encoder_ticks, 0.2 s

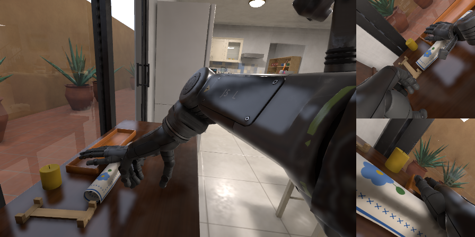R joints 77 4 -93 62 8 -49 85, 694 66 761, 44 8 -90, 88 15 44, 31, tips 57 103 75, 27 143 97, 4 153 102, -18 145 97, -40 123 85. L joints 113 66 -102 131 63 -71 67, 449 234 909, 0 0 -100, -100 5 0, 40, tips 15 -19 124, 21 -74 125, 4 -74 125, -13 -75 122, -27 -76 110. Torso joints 205. Base. Camera 331 531 1145, 21 -94 -28, -97 -23 6
2928,2094,988,2749,2137,1496,3014,31,57,103,75,27,143,97,4,153,102,-18,145,97,-40,123,85,3338,2800,885,3535,2761,1240,2815,40,15,-19,124,21,-74,125,4,-74,125,-13,-75,122,-27,-76,110,205,0,0,2048

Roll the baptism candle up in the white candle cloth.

2952,2114,1000,2798,2169,1465,2982,30,57,103,75,27,143,97,4,154,102,-18,145,98,-40,123,85,3298,2709,888,3431,2740,1269,2818,40,15,-19,124,21,-75,125,4,-74,125,-12,-74,122,-27,-77,110,205,0,0,2048
